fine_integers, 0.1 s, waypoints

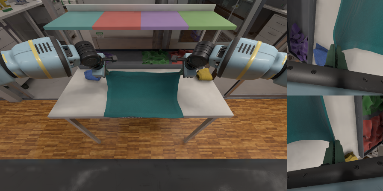R 655 -225 949, 53 0 -85, 85 -1 53, 2. L 657 217 949, 53 0 -85, -85 0 -53, 3. Base. Head 0 52. Camera 175 0 1337, 62 0 -78, 0 -100 0
65508,-22460,94939,19140,19019,5434,247,65652,21694,94945,-19057,19084,-5411,272,0,0,0,-12,8993

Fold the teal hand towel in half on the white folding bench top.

66796,-22557,95346,19166,19120,5365,67,66972,21587,94941,-19114,19147,-5325,33,23,-8,0,-5,8976
